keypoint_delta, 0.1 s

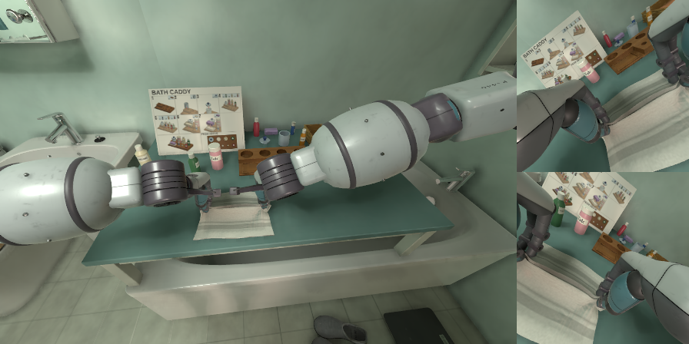R 16 484 401, 0 100 2, -6 -2 100, 0, tips 20 46 153, 30 64 155, 6 63 154. L -175 485 387, 0 100 2, 6 2 -100, 0, tips 22 -46 153, 30 -67 155, 6 -65 154. Base. Head -6 41. Camera 535, 0 66 75, 100 0 0

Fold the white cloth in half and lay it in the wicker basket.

R499498499500500500500500500t506535485i498476488m501491495 L501497500500501499500501499t504465484i498524489m501511494 B500500500
